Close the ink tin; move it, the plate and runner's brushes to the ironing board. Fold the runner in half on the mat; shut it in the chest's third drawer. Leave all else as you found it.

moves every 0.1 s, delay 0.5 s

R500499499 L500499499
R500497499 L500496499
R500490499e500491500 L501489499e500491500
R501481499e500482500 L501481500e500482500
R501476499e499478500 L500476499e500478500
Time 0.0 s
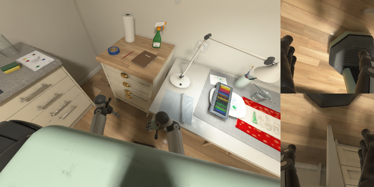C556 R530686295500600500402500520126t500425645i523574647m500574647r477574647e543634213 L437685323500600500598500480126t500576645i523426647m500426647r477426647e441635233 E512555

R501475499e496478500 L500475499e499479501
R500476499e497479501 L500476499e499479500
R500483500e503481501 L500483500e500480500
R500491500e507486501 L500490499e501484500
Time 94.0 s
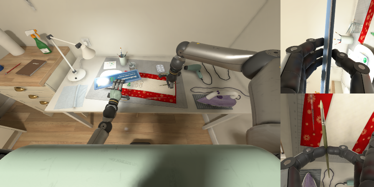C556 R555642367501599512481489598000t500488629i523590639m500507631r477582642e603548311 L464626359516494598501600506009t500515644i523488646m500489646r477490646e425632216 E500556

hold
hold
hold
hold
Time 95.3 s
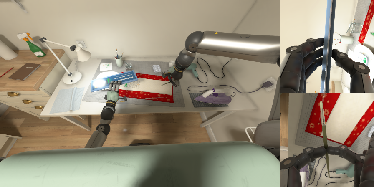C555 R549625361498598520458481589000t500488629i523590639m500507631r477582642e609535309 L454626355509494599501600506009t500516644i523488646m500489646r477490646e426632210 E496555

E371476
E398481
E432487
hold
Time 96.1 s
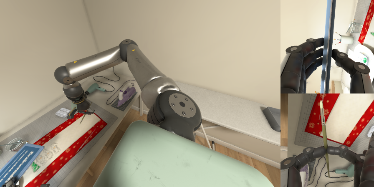C543 R405629330481598508402481502000t500488629i523590639m500507631r477582642e479540361 L368631243415494552495600503009t500516644i523488646m500489646r477490646e485636153 E432543

hold
hold
hold
E503501
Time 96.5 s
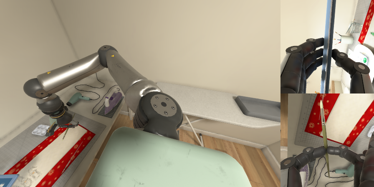C542 R393630318480598505402481490000t500488629i523590639m500507631r477582642e463540357 L367631226409494541495600503009t500516644i523488646m500489646r477490646e495637151 E425542

E519503
E546506
E579511
E610515
E634518
E649520
E653520
E647519
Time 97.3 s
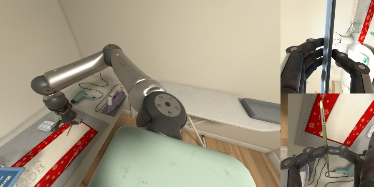C543 R400629325480598507402481497000t500488629i523590639m500507631r477582642e472540359 L368631236412494548495600503009t500516644i523488646m500489646r477490646e490637152 E429543

E629517
E601514
E567509
hold
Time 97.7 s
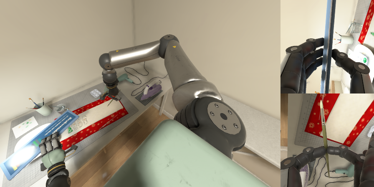C547 R462628363486598516413481546000t500488629i523590639m500507631r477582642e541538357 L389630302448494585497600505009t500516644i523488646m500489646r477490646e453635168 E459547

hold
hold
hold
hold
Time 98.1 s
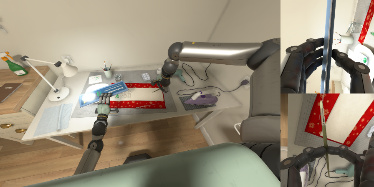C551 R543626363497598521454481586000t500488629i523590639m500507631r477582642e605537313 L448628352504494600501600506009t500516644i523488646m500489646r477490646e427634205 E493551

Li500516492
hold
hold
B499498496
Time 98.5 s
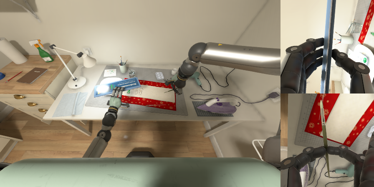C552 R559626357500598521465481592000t500488629i523590639m500507631r477582642e615536300 L464628358516494599501600506009t500516644i523488646m500489646r477490646e425633215 E500552

B498496490
B497493483
B495490476
R501499498 B493486469
B492484462
B491482456
B490479451
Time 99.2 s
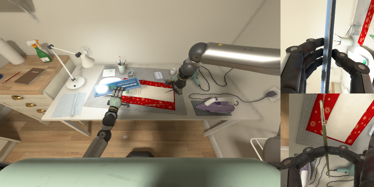C552 R559626357500598521465481592000t500488629i523590639m500507631r477582642e615536301 L464628357516494599501600506009t500516644i523488646m500489646r477490646e425633214 E500552

B489477445
B488476442
B486473437
Lt500481492 B485471432
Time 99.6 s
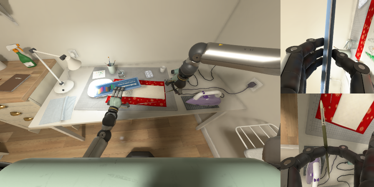C552 R559626356500598521465481592000t500488629i523590639m500507631r477582642e613536302 L464628357516494598501600506009t500516644i523488646m500489646r477490646e424633214 E500552

B484471428
B483469423
B483468422
B482466420
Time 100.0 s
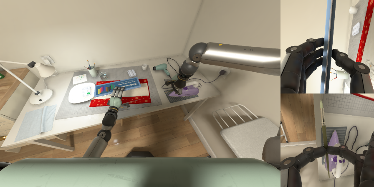C552 R559626356500598521465481592000t500488629i523590639m500507631r477582642e611536303 L464628357516494599501600506009t500516644i523488646m500489646r477490646e423633213 E500552

B481465417
B481465416
B481466415
B481465415
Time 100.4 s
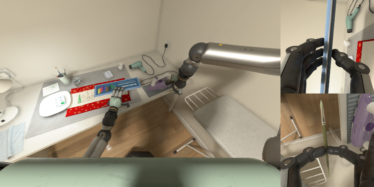C552 R559626356500598521465481592000t500488629i523590639m500507631r477582642e611536304 L464628357516494599501600506009t500516644i523488646m500489646r477490646e423633213 E500552

B481466417
Lr500508497 B481465416
B482467420
B483468421
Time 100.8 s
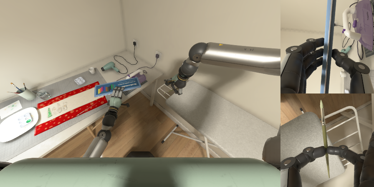C552 R559626356500598521465481592000t500488629i523590639m500507631r477582642e610536304 L464628357516494599501600506009t500516644i523488646m500489646r477490646e423633212 E500552

B483469424
B484469426
B485470429
B486473435
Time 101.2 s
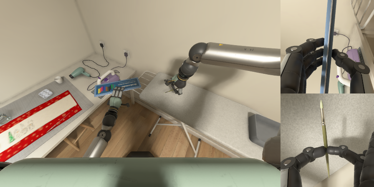C552 R558626356500598521465480592000t500488629i523590639m500507631r477582642e610536304 L464628357516494599501600506009t500516644i523488646m500489646r477490646e423633213 E500552

B487475440
B488478446
R497498499500500499500 B489479450
L498499499 B491481455
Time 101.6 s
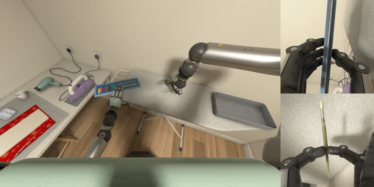C552 R559626356500598521465480592000t500488629i523590639m500507631r477582642e611536303 L464628357516494599501600506009t500516644i523489646m500489646r477490646e423633213 E500552

Li500515493 B492484461
B493487468
B495489475
B497492481
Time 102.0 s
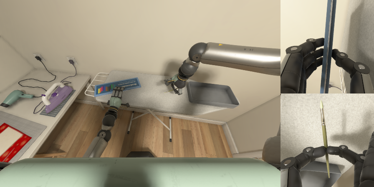C552 R558626356500598521465480592000t500488629i523590639m500507631r477582642e612536303 L463628358516494599501600506009t500516644i523489646m500489646r477490646e423633214 E500552

B498495488
Lr500509496
hold
hold
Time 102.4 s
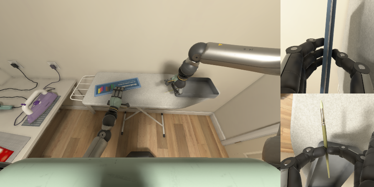C552 R558626357500598521465481592000t500488629i523590639m500507631r477582642e613536302 L463628358516494599501600506009t500516644i523488646m500489646r477490646e423633214 E500552

L499499499500500500500
hold
hold
hold
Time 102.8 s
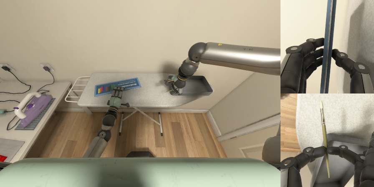C552 R558626357500598521465481592000t500488629i523590639m500507631r477582642e614536300 L463628358516494599501600506009t500516644i523488646m500489646r477490646e424633215 E500552

hold
hold
hold
hold
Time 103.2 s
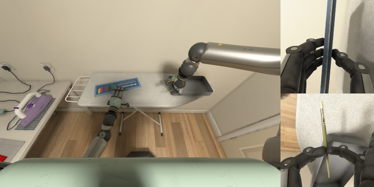C552 R559626357500598521465481592000t500488629i523590639m500507631r477582642e615536300 L464628358516494599502600505009t500516644i523488646m500489646r477490646e425633215 E500552

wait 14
L506500494501502500500
L513503489501505500500
L521505483500508500500
L527506480500510501500
L528507479501510501500
L530508478501511500500
L529508478500511500500
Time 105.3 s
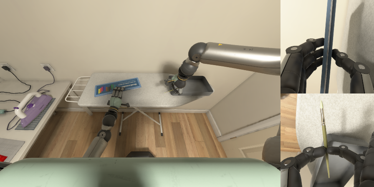C552 R559626357500598521465481592000t500488629i523590639m500507631r477582642e615536300 L465628357517494598502600506009t500516644i523488646m500489646r477490646e425633214 E500552

L529507478500511500500
L529507478501511500500
L529508478501511500500
L527510480500511501500
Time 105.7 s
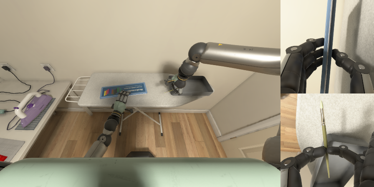C552 R559626357500598521465481592000t500488629i523590639m500507631r477582642e615536300 L476631349530495595502600505009t500516644i523488646m500489646r477490646e422632211 E500552

L524510482500510501500
L516512488501506500500
L507514494
L501513498
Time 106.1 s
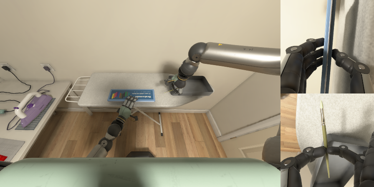C552 R559626357500598521465481592000t500488629i523590639m500507631r477582642e615536300 L489635340545494589503600505009t500516644i523488646m500489646r477490646e419630209 E500552

L499512499
L499509500
L500507499
L500505499
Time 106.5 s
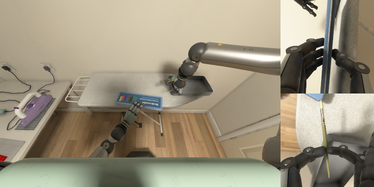C552 R559626357500598521465481592000t500488629i523590639m500507631r477582642e615536300 L500641333556495582503600504009t500516644i523488646m500489646r477490646e417630210 E500552

L499504499i500514493
Lt500480491i500513494
hold
hold
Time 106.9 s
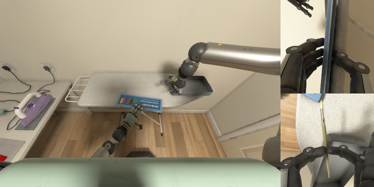C552 R559626357500598521465481592000t500488629i523590639m500507631r477582642e615536300 L500646333557495582503600504009t500516644i523489646m500489646r477490646e418631211 E500552

Lt500481492i500513494m500512495
Lt500491497i500506498m500506498r500504499
Lt500501500i500500501m500501500r500501500
Li500499500m500499500r500499500
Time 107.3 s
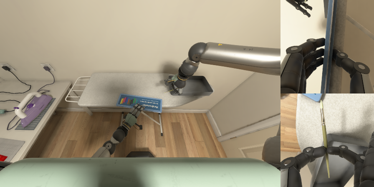C552 R559626357500598521465481592000t500488629i523590639m500507631r477582642e615536301 L500648333557494582503600505009t500516644i523489646m500489646r477489646e418631211 E500552

hold
Lt500501500i500500499m500500499r500499499
Li500499499m500499499r500499499
Rt500503499i500501499m500493496r500500501 Lt500505499i500495499m500495499r500495499
Lt500509500i500489500m500489500r500489500
Lt500507500i500489500m500489500r500489500
Li500494500m500494500r500494500
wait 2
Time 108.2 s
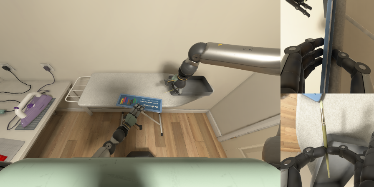C552 R559626357500598521465481592000t500488629i523590639m500507631r477583642e614536301 L500648333557494582503600505015t500518645i523485646m500486646r477486646e418631211 E500552

hold
hold
hold
hold
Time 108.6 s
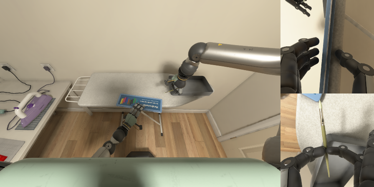C552 R559626357500598521465481592000t500488630i523587641m500506631r477583643e615536300 L500648333557494582503600505032t500525645i523476646m500476646r477476646e418631211 E500552

L498499496
L495500492
L490500486
L486499480
L489498480497500502500
L498495486493498504500
L506492492489497507500
L513489497486496509500
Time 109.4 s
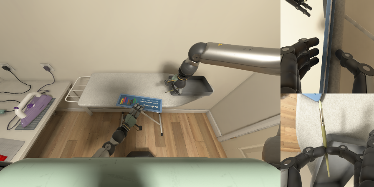C552 R559626357500598521465481592000t500488630i523587641m500506631r477583643e614536300 L499649331557495582503600504032t500526645i523476646m500476646r477476646e417630210 E500552

Rt500504497m500495496 L516488498484496510500
L516488498484496509500
L515489499485496509500
L515489500485496510500
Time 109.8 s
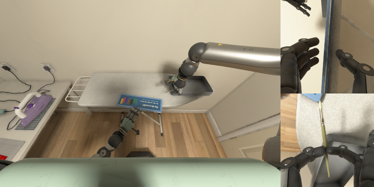C552 R559626357500598521465481592000t500488630i523587641m500506631r477583643e615536301 L496648324556501583500600499032t500526645i523476646m500476646r477476646e414627203 E500552

L513490502487496509500
L510493505490497506500
L506495509493498503500
L502498512
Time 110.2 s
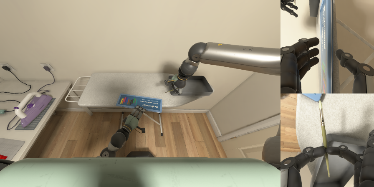C552 R559626357500598521465481592000t500488630i523587641m500506631r477583643e614536301 L501644324549527583487596477032t500526645i523476646m500476646r477476646e422628200 E500552

L499499514
L498499515
L498499516
L499500516
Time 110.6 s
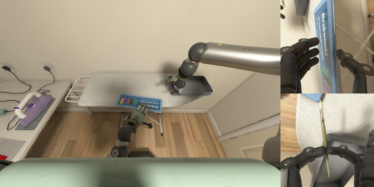C552 R558626357500598521465481592000t500488629i523587641m500506630r477583643e614536301 L507641325541547578478588458032t500526645i523476646m500476646r477476646e440631202 E500552

L500500515
L499499515r500500501
L498499515t500499501
L498499515
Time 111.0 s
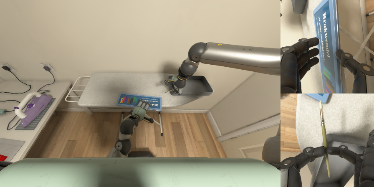C552 R558626357500598521465481592000t500488629i523587641m500506630r477583643e614536301 L508640331540550577478587455032t500526645i523476646m500476646r477476646e444633209 E500552

L499499513
L500499510
Rm500495498 L499499505
hold
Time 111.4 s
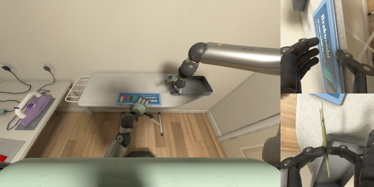C552 R558626357500598521465481592000t500488629i523587641m500506630r477583643e614536301 L507640338539550577478587455032t500526645i523476646m500476646r477476646e445635215 E500552

hold
L499493492t500500499
L496487485
L483483486500497500500
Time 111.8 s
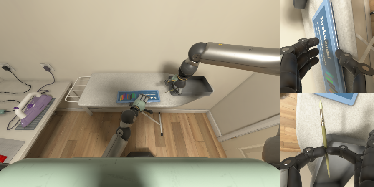C552 R558626357500598521465481592000t500488629i523587641m500506630r477583643e614536300 L507640344540550577478587455032t500525646i523476646m500476646r477476647e446636220 E500552

L469481492500493500500
L459482500500491500500
R498499501 L455485505500490500500
R492501507 L454486508500490501500e497500501
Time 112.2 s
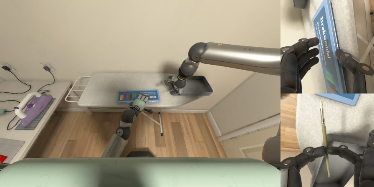C552 R558626357500598521465481592000t500488629i523587641m500506631r477583643e614536300 L507639343540550577478587456032t500525645i523476646m500476646r477476647e446636220 E500552

R484502515500500501500 L453486509500490501500e497501503
R475503525 L453489509500489500500
R469504532500499502500 L452491509500489500500
R465505535500499502500 L452493509500489500500
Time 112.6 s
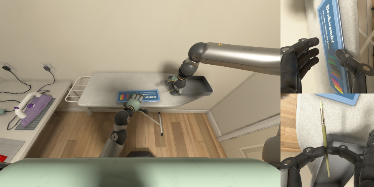C552 R558626357500598521465481592000t500488629i523587641m500506631r477583643e614536301 L496632340533550580482587454032t500525645i523476646m500476646r477476647e443635216 E500552

R465505536500500502500 L452493509501489500500
R466505535500500502500 L452494508501490500500
R467504535e453504519 L454495508500490500500
R466504536501499502500 L462495506500491500500
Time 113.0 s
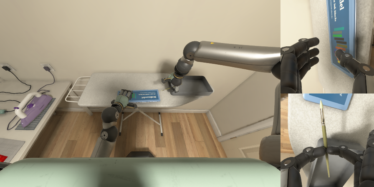C552 R552627364499598520465481592000t500488629i523587641m500506631r477583643e608537306 L476626344520550584488587451032t500525645i523476646m500476646r477476647e441635217 E500552

R467505535 L473497504500494500500
R471511531501500502500 L485498502
R476516525
R486522515501500501500
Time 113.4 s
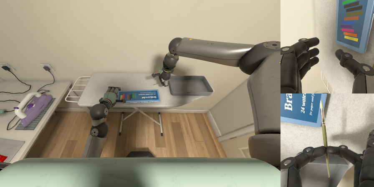C552 R538630379496598519465481592000t500488629i523587641m500506631r477583643e591540315 L455624347507550586496587450032t500525645i523476646m500476646r477476647e436635218 E500552

R494525506
R501525500
R501522499
R501515499
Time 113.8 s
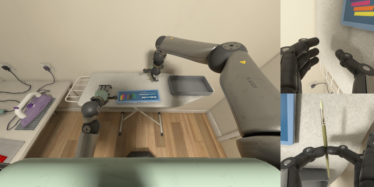C552 R524633394493598519465480591000t500488629i523587641m500506631r477583643e569544321 L443623350499550587501587450032t500525645i523476646m500476646r477476647e434635220 E500552

R500509499
R500505499
R500504498
hold
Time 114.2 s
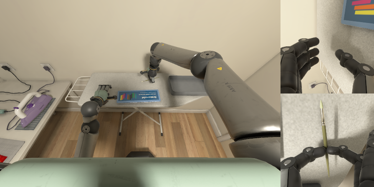C552 R520644399493598519465479591000t500488629i523587641m500506631r477583643e559551322 L443623350499550587501587450032t500525645i523476646m500476646r477476647e434635220 E500552

R501500498
hold
hold
hold
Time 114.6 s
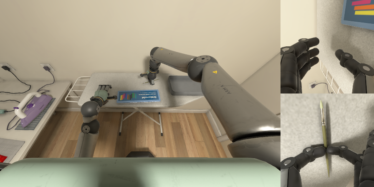C552 R520649399493598520465479591000t500488629i523587641m500506631r477583643e558555322 L443623350499550587501587450032t500525645i523476646m500476646r477476647e434635220 E500552

hold
R502499498 L501499499
L502499499
R502498498
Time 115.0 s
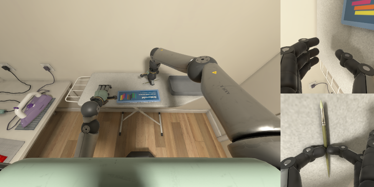C552 R520650399493598520465479591000t500488629i523587641m500506631r477583643e558555322 L443623350499550587501587450032t500525645i523476646m500476646r477476647e434635220 E500552

hold
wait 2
Rt500502498i500502499m500497498
Rt500501500i500501500m500499500
Rt500499500m500501500
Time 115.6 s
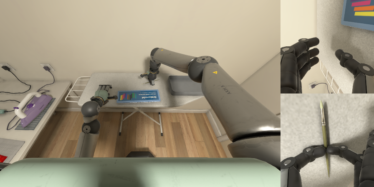C552 R520650399493598520465479591000t500488629i523587641m500506631r477583643e559555322 L443623350499550587501587450032t500525645i523476646m500476646r477476647e434635220 E500552

hold
Rt500498500m500502500
Rt500496500i500507495m500506500r500509495
Rt500493500i500509493m500509500r500513492
